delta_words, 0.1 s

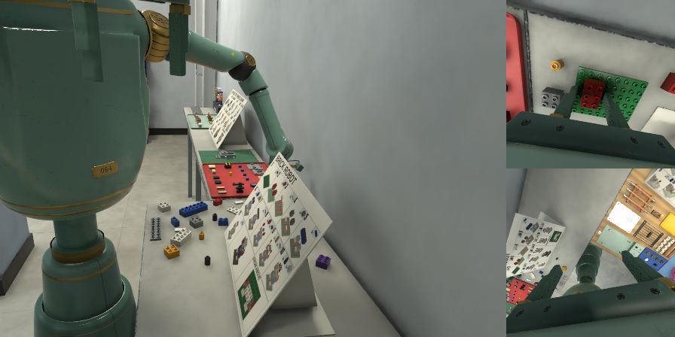R -129 39 430, 0 100 0, -56 0 -83, 110. L 106 542 1135, 0 100 0, 21 0 -98, 48. Base. Camera 567, 2 34 94, 100 -6 0

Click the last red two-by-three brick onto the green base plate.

R right 0 L right 1 up 7 tipaway 0 B500500500
